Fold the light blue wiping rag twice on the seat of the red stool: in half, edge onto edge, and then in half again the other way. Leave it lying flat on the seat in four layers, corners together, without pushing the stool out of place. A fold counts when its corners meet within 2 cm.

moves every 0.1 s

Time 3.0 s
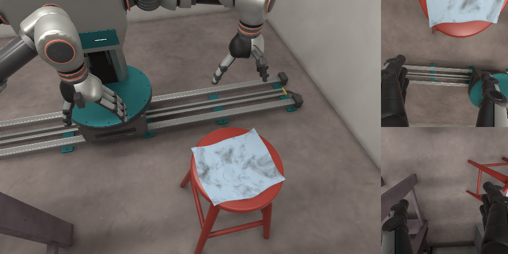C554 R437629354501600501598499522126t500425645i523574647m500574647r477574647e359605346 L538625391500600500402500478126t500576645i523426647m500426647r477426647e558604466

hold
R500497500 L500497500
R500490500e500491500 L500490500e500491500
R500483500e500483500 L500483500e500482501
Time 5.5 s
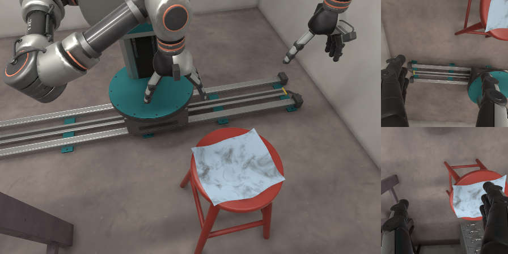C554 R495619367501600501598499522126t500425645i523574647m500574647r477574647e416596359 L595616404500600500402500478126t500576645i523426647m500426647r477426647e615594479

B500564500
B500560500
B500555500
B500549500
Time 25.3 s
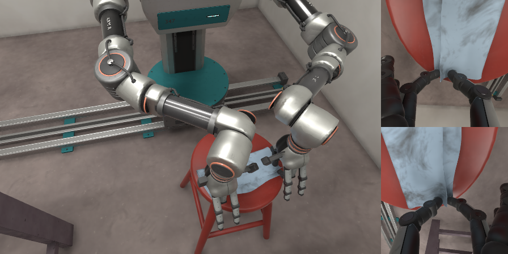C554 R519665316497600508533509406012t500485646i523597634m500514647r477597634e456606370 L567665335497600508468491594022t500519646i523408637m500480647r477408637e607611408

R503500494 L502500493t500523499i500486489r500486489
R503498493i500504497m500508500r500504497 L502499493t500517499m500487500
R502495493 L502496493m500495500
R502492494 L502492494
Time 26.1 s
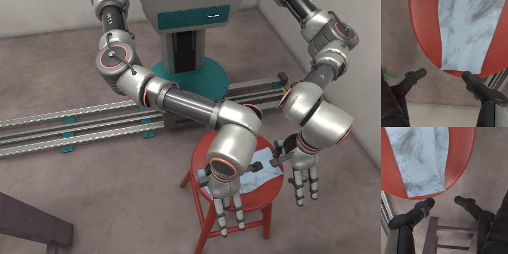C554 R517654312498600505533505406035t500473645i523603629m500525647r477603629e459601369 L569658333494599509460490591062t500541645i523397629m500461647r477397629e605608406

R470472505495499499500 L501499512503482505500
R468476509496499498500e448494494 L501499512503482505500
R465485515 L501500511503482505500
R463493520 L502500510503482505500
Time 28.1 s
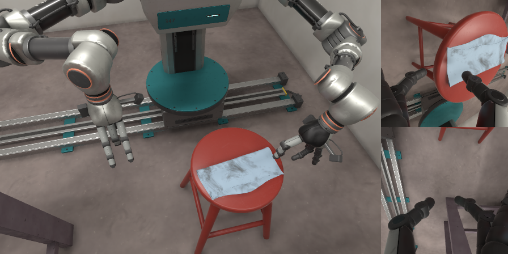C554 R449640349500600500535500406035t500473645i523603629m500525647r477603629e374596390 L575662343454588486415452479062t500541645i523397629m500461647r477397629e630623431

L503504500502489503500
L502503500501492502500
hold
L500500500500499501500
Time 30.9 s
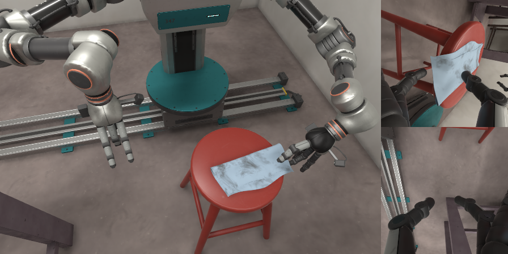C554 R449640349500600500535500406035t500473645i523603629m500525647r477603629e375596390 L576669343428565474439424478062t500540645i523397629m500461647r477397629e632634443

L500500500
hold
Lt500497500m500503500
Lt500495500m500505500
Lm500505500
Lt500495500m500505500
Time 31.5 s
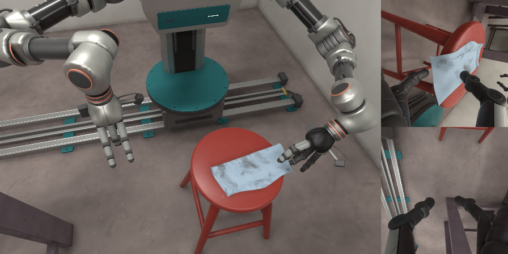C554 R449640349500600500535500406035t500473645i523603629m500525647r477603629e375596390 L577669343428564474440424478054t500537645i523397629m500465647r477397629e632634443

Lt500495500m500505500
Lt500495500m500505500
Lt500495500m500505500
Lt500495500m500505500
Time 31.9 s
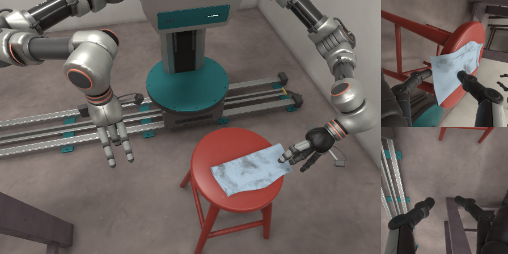C554 R449640349500600500535500406035t500473645i523603629m500525647r477603629e375596390 L577669343428564474440424478043t500531645i523397629m500471647r477397629e632634443

Lt500495500m500505500
Lt500495500m500505500
Lt500494500m500505500
Lt500494500m500505500
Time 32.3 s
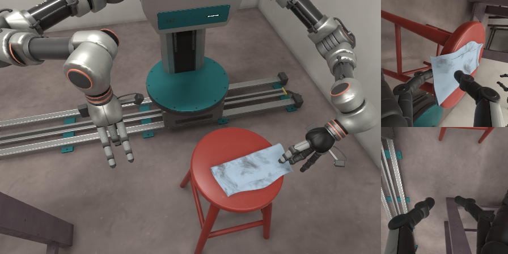C554 R449640349500600500535500406035t500473645i523603629m500525647r477603629e375596390 L577669343428564474440424478031t500525645i523397629m500476647r477397629e632634443

Lt500495500m500505500
Lt500495500m500505500
Lt500495500m500505500
Lt500495500m500505500
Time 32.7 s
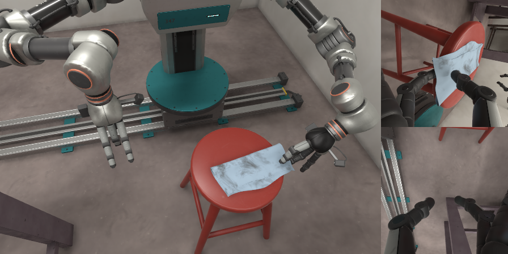C554 R449640349500600500535500406035t500473645i523603629m500525647r477603629e375596390 L577669343428564474440424478020t500520645i523397629m500482647r477397629e632634443

Lt500495500m500505500
Lt500495500m500505500
Lt500495500m500505500
Lt500495500m500505500
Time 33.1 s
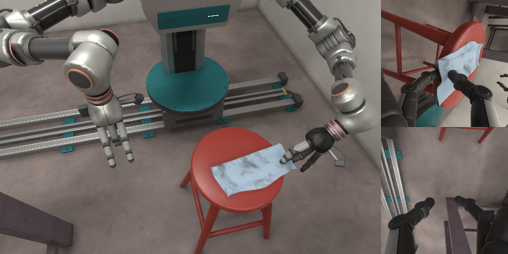C554 R449640349500600500535500406035t500473645i523603629m500525647r477603629e375596390 L577669343428564474440424478009t500514645i523397629m500488647r477397629e632634443

Lt500495500m500506500
Lt500495500m500506500
Lt500495500m500506500
Lt500494500m500506500
Lt500494499m500508499
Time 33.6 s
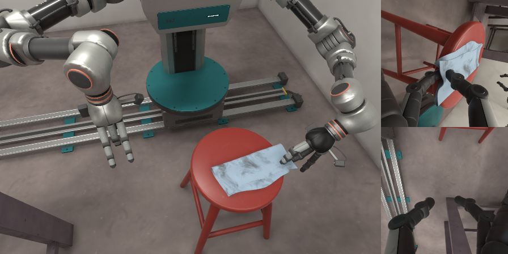C554 R449640349500600500535500406035t500473645i523603629m500525647r477603629e375596390 L577669343428564474440424478000t500510646i523397629m500492649r477397629e632634443

Lt500497499m500505498
Lt500492497i500502501m500511495r500502501
Lt500489495i500506505m500516492r500506505
Lt500487494i500506505m500519491r500506505
Li500506505r500506505
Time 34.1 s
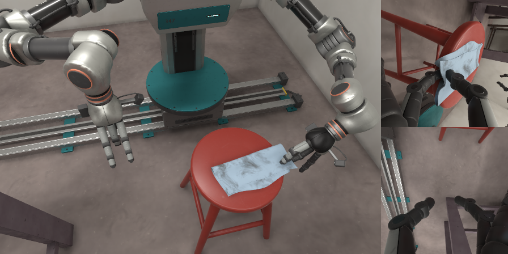C554 R449640349500600500535500406035t500473645i523603629m500525647r477603629e375596390 L577669343428564474440424478000t500510646i523402633m500492648r477402633e632634443

Li500506505r500506505
Li500507505r500507505
Li500507504r500507504
L500499500i500507504r500507504
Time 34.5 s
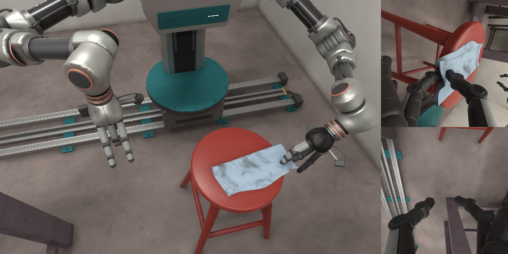C554 R449640349500600500535500406035t500473645i523603629m500525647r477603629e375596390 L577669343428564474440424478000t500510646i523410639m500492648r477410639e632634443

L498494499501500496500i500507504r500507504
L495487497502500492500i500507504r500507504e503486490
L490482496504500487500i500507504r500507504e500482483
L486479495506500484500t500490496i500504502m500515494r500504502
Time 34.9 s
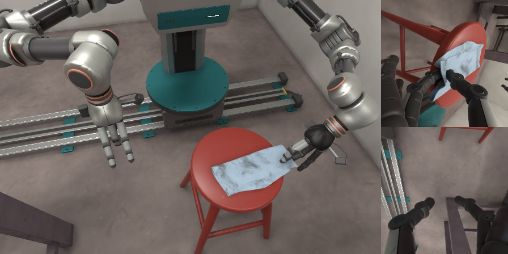C554 R449640349500600500535500406035t500473645i523603629m500525647r477603629e375596390 L575664342436573476431432475000t500510646i523418643m500492648r477418643e633629439

L486481495506500483500i500501501m500516493r500501501
L486483495506500482500t500489495m500517492
L485485494507500482500i500501500r500501500
L485486494507500482500t500488495m500518491
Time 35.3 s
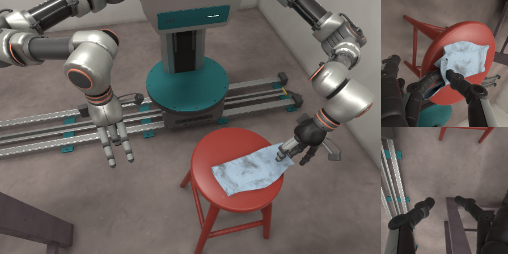C554 R449640349500600500535500406035t500473645i523603629m500525647r477603629e375596390 L569657340458589484416455469000t500510646i523419644m500492649r477419644e627621427

L484488494506500482500i500502500m500519491r500502500
L483490494506500482500i500501501r500501501
L482491493507500482500i500501501r500501501
L482491493507500482500
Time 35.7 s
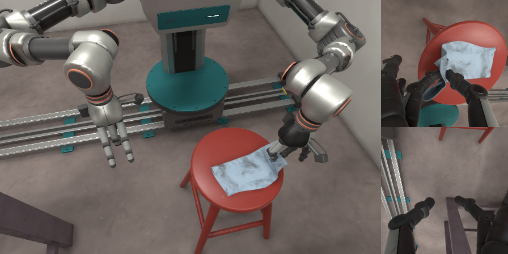C554 R449640349500600500535500406035t500473645i523603629m500525647r477603629e375596390 L562653337483598494408482466000t500509646i523421645m500492649r477421645e615613413

L479493492506500482500
L476497491506500482500i500501500r500501500
L472501489506500482500
L468505488506500483500t500488495
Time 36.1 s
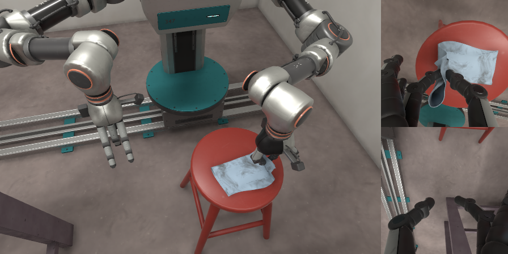C554 R449640349500600500535500406035t500473645i523603629m500525647r477603629e375596390 L553651333510599504407511466000t500509646i523423645m500492649r477423645e595605401

L465511488504500486500e439489483
L465518487502500491500
L470522488501500496500
L475522490
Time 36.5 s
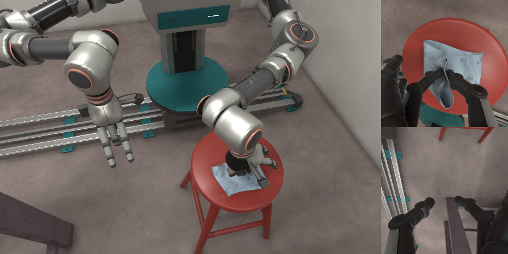C554 R449641349500600500535500406035t500473645i523603629m500525647r477603629e375596390 L539658328524597509410526466000t500509646i523423645m500492649r477423645e569603396

L481519493
L486515495
L492508497t500490496m500518492
Lt500491496m500516492
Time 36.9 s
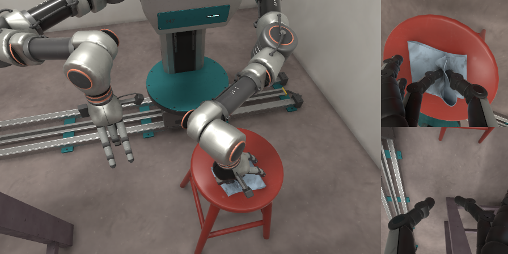C554 R449641349500600500535500406035t500473645i523603629m500525647r477603629e375596390 L532663326524597509410526466000t500509646i523423645m500492649r477423645e558604396

Lt500493497i500497499m500512494r500497499
Li500494497r500494497
L500501500i500493497m500512495r500493497
L499501500500500501500t500501499i500491495m500504497r500491495
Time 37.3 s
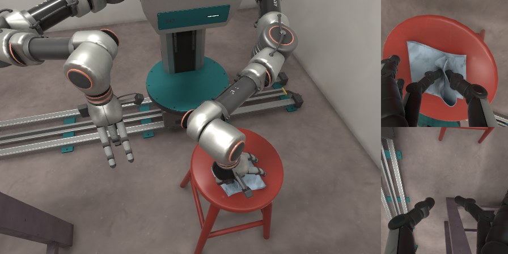C554 R449640349500600500535500406035t500473645i523603629m500525647r477603629e375596390 L532664325524597509409526466000t500509646i523418643m500491649r477418643e559605396

L498500499499500502500t500515500i500485491m500488499r500485491
L496500498499500503500t500523499i500485490m500477498r500485490
L494500498499500504500t500522499i500488491m500477499r500488491
L493499498498500505500t500516499
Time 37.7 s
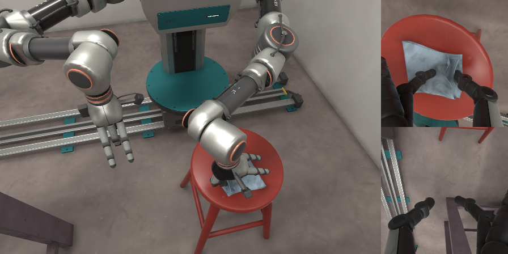C554 R449640349500600500535500406035t500473645i523603629m500525647r477603629e375596390 L531664325520598507408521466035t500526645i523401633m500474647r477401633e559605396

L494498498498500505500i500496496r500496496
L494496498498500505500t500504500i500498498r500498498
L494493498498500506500i500498498r500498498
L495487498498500505500i500497497r500497497
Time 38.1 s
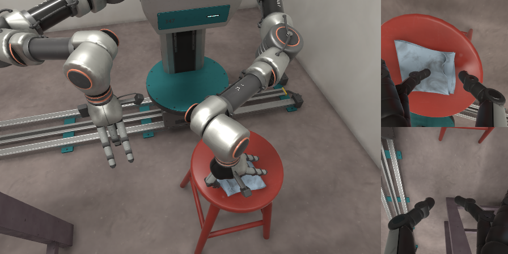C554 R449640349500600500535500406035t500473645i523603629m500525647r477603629e375596390 L528662324512599504407513465049t500534645i523400631m500467647r477400631e563605396

L498480499499500504500
L504469503499501503500e519485497
L509461507500503502500
L513469516501509501500
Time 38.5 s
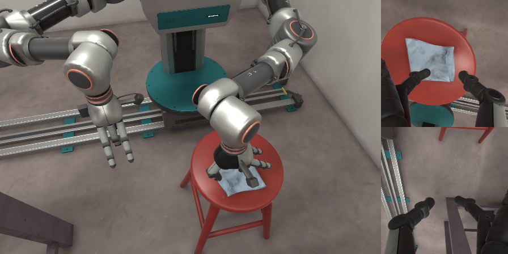C554 R449640349500600500535500406035t500473645i523603629m500525647r477603629e375596390 L529649325508600502406508467050t500534645i523400631m500467647r477400631e571600396

L515481523501514501500
L516489526501516502500
L515492527501516502500e539499508
L514494527501516502500e540486509
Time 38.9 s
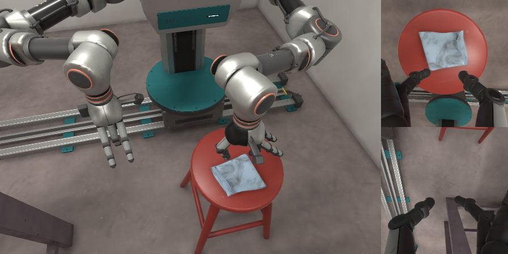C554 R449640349500600500535500406035t500473645i523603629m500525647r477603629e375596390 L535642336506600500401506489050t500534645i523400631m500467647r477400631e588600398

L514494527501516502500e537480509
L515493527502516502500i500497498e533488511
L515493527502517502500r500497498e530495512
L515494527501517502500r500496497
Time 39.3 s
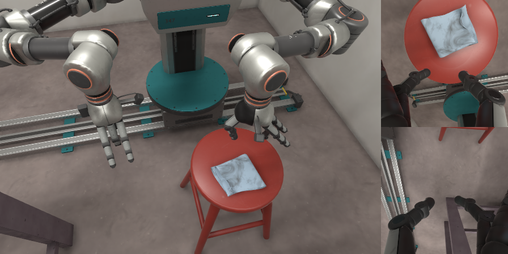C554 R449641349500600500535500406035t500473645i523603629m500525647r477603629e375596390 L541639348504600499401504514050t500534645i523399630m500467647r477399631e604594403

L514494526501516502500r500498498e527493513
L513494524502515502500e525486513
L512495522502513502500e523488513
L509496517501510501500r500498498
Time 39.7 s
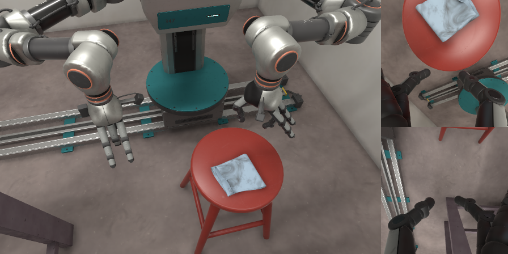C554 R449641349500600500535500406035t500473645i523603629m500525647r477603629e375596390 L547637358501600499407501536050t500534645i523397629m500467647r477399631e615590409

R500500500 L507497511501507500500
L503498506501504500500
hold
hold
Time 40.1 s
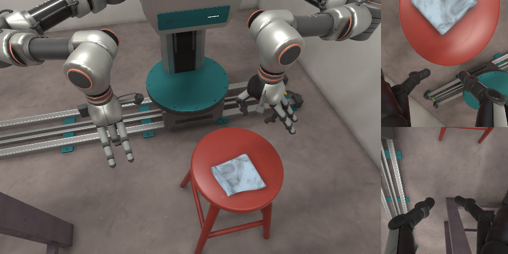C554 R449640349500600500535500406035t500473645i523603629m500525647r477603629e375596390 L549636362501600500409501542050t500534645i523397629m500467647r477399631e618590411

hold
L498503493500504500500t500497500m500503500r500498498
L496507485500508501500t500492500m500508500
L494512477500511500500t500488500m500512500
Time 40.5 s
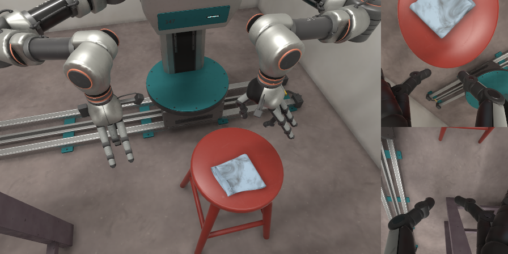C554 R449641349500600500535500406035t500473645i523603629m500525647r477603629e375597390 L548637358500600500412500547044t500532645i523397629m500470647r477400631e616591410

L492514471500514500500t500488500m500512500
L491515468500516500500t500488500m500512500
L491515468499516500500t500497499i500501501m500504499
L491515468499516500500t500494498i500505504m500509497r500500499
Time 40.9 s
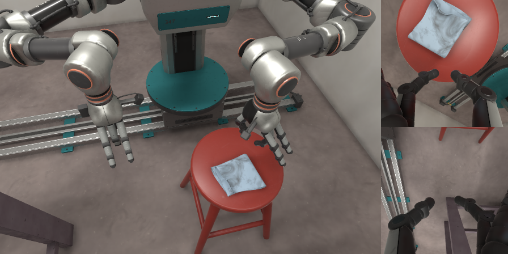C554 R449641349500600500535500406035t500473645i523603629m500525647r477603629e375597390 L544644345500600501425499566019t500520645i523398629m500483647r477400632e605594404

L491515468499516500500t500496500i500499500m500503500r500497497
L490515467499516500500t500498500i500499499m500503500r500497497
L490516468499515500500t500501501m500498501
L489520473499512500500t500500501m500501500
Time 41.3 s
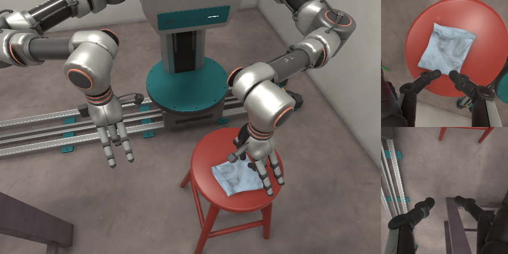C554 R449641349500600500535500406035t500473645i523603629m500525647r477603629e375597390 L540651331500600501443499582013t500517644i523398630m500487646r477402633e592596399

L488523480498508500500t500497499i500501501m500505498r500497497
L489521487498504500500t500499500i500499500m500500501r500496496e480506496
L491516492t500496499i500501501m500504499r500497497
L495509497t500500501i500500499m500497501r500495496
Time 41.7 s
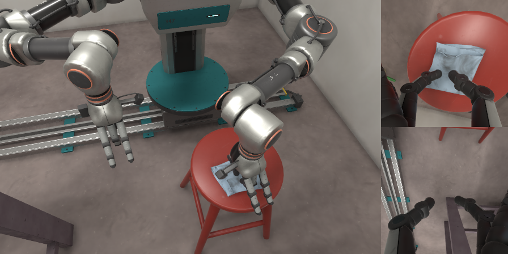C554 R449640349500600500535500406035t500473645i523603629m500525647r477603629e375596390 L536659324500600501450499586010t500516644i523398630m500488646r477402633e582599397

Li500499499r500496496
Li500496496m500497501
Li500496496r500496496
L499500499r500498498
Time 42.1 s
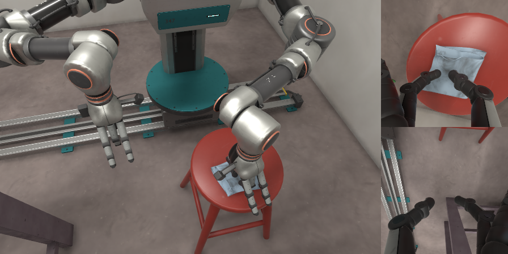C554 R449641349500600500535500406035t500473645i523603629m500525647r477603629e375596390 L535660324500600500449500586012t500516645i523400631m500486646r477402633e581599397

L496505499i500496496
L492509499i500496496
L491510497r500498498
L491509495
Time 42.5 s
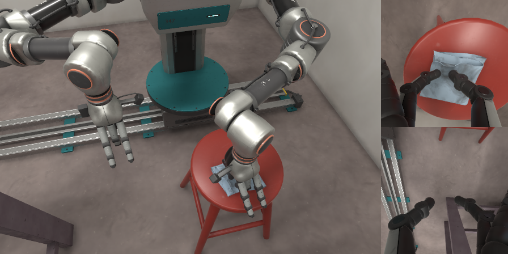C554 R449641349500600500535500406035t500473645i523603629m500525647r477603629e375596390 L533663323500600500449500586013t500516645i523400632m500486646r477403634e578601396

L491507495
L492506496
L494504497
L495502497
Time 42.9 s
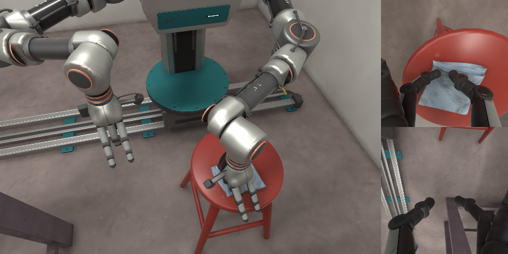C554 R449641349500600500535500406035t500473645i523603629m500525647r477603629e375596390 L529666322500600500449500586013t500516645i523400632m500486646r477405635e572602396

L496501498
L498500499
L500494500
L500487500t500499499
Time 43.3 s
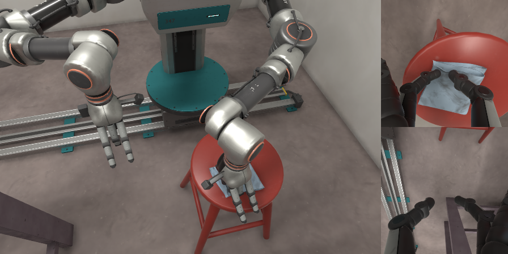C554 R449641349500600500535500406035t500473645i523603629m500525647r477603629e375596390 L528665321500600500449500586013t500516645i523400632m500486646r477405635e571601396

L501477501
L502470501
L502479500
Lt500501500
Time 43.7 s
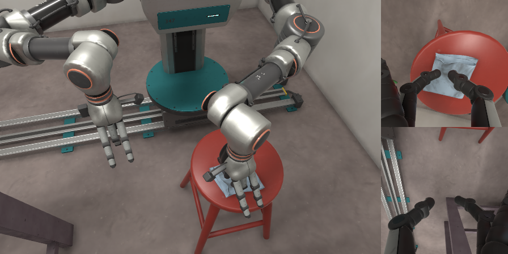C554 R449640349500600500535500406035t500473645i523603629m500525647r477603629e375596390 L529655321500600500449500586011t500515644i523400632m500486646r477405635e573597395

L500500500
hold
L501501500500502500500
L504508499500507500500
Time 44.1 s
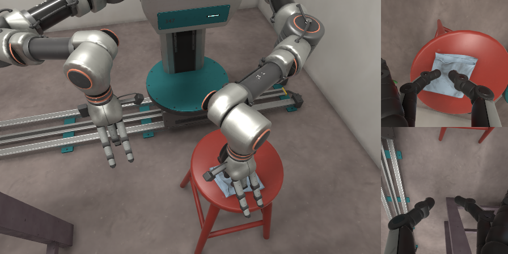C554 R449640349500600500535500406035t500473645i523603629m500525647r477603629e375596390 L529655321500600500451500587012t500516644i523400632m500486646r477405635e573597395

L506515498500511500500
L504518498500514500500
L501518498500514500500e496505500
L498514498500510500500
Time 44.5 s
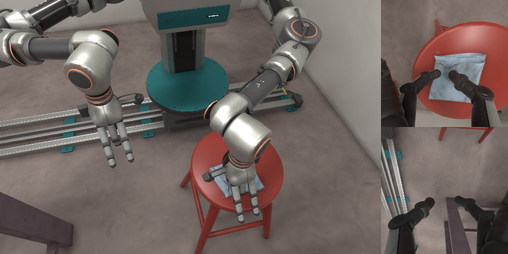C554 R449641349500600500535500406035t500473645i523603629m500525647r477603629e375596390 L530662321500600500468500595012t500516645i523400632m500486646r477405635e572600396

L496510498500505500500
L496508499
L498506499
hold
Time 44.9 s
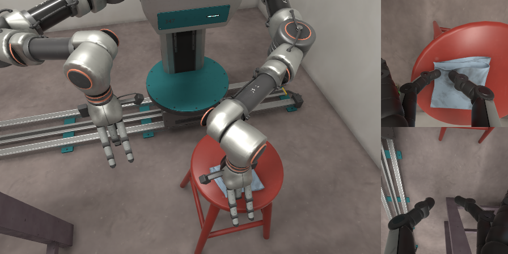C554 R449641349500600500535500406035t500473645i523603629m500525647r477603629e375596390 L529666320500600500472500596012t500516645i523400632m500486646r477405635e569601396

L500500500
L500495500
L500487500
L502476502
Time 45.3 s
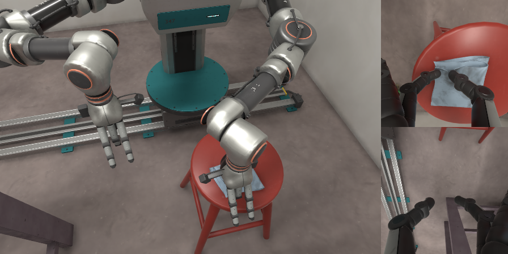C554 R449641349500600500535500406035t500473645i523603629m500525647r477603629e375596390 L529663320500600500472500596012t500516645i523400632m500486646r477405635e570600395

L503469503
L502479502
L500493501
L500500500
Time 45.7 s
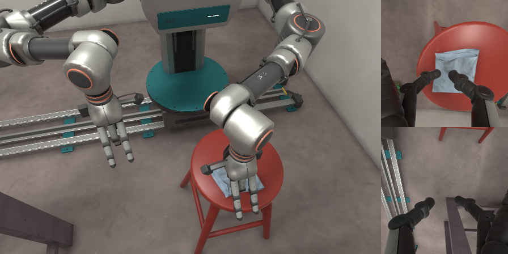C554 R449641349500600500535500406035t500473645i523603629m500525647r477603629e375596390 L530655321500600500472500596012t500516645i523400632m500486646r477405635e573596395

hold
L501499501t500503500m500496500
L503492505t500509500m500491500
L505484510t500514500m500486500
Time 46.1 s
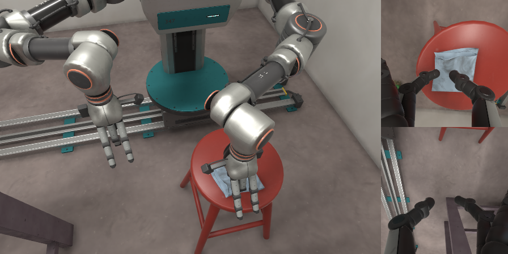C554 R449641349500600500535500406035t500473645i523603629m500525647r477603629e375596390 L530653322500600500472500596019t500519645i523400632m500483646r477405635e575596395

L509476518500499500500t500513500m500487500e530488504
L513472524500498500500e537486506
L518476530500495500500t500505500e543490510
L522484535501492500500e545495513
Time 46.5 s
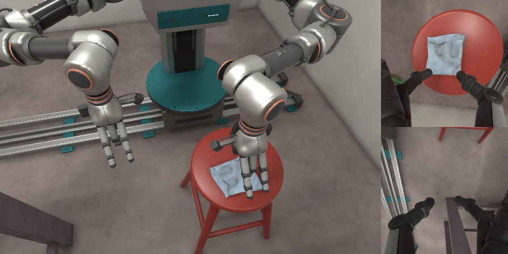C554 R449641349500600500535500406035t500473645i523603629m500525647r477603629e375596390 L536643332500600499469501595043t500531645i523400632m500470646r477405635e591591398

L524488536502491500500e544495516
L524488536502491501500e542496518
L524489537501490501500
L524490537501490500500
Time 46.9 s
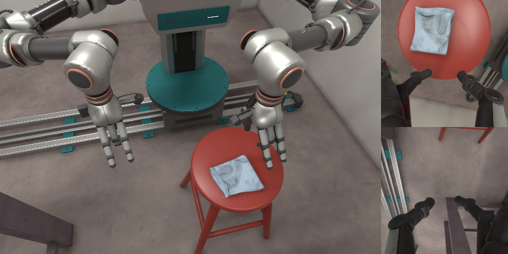C554 R449640349500600500535500406035t500473645i523603629m500525647r477603629e375597390 L546637348500600499456501590045t500532645i523400632m500470646r477405635e610589406

L522491533502491500500
L519491529502492500500
L515493523501494500500
L511495517501496500500
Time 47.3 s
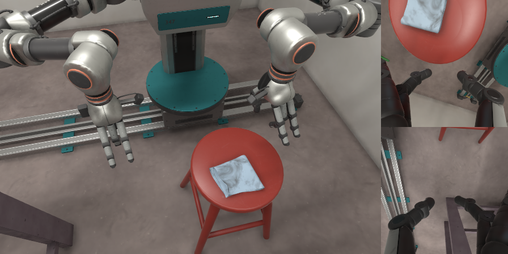C554 R449640349500600500535500406035t500473645i523603629m500525647r477603629e375597390 L554634361500600499445501584045t500532645i523400632m500470646r477405635e622588414

L505498509
L501500502501499500500
L500500500
hold
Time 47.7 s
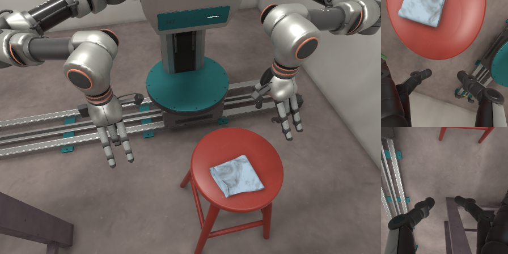C554 R449641349500600500534500406035t500473645i523603629m500525647r477603629e375597390 L556633363500600500443500582045t500532645i523400632m500470646r477405635e623588415

hold
hold
hold
hold
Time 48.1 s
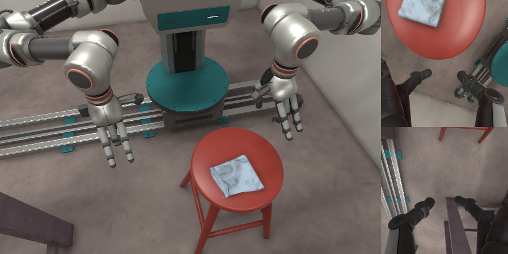C554 R449641349500600500535500406035t500473645i523603629m500525647r477603629e375597390 L556633363500600500443500583045t500532645i523400632m500470646r477405635e623588415

hold
hold
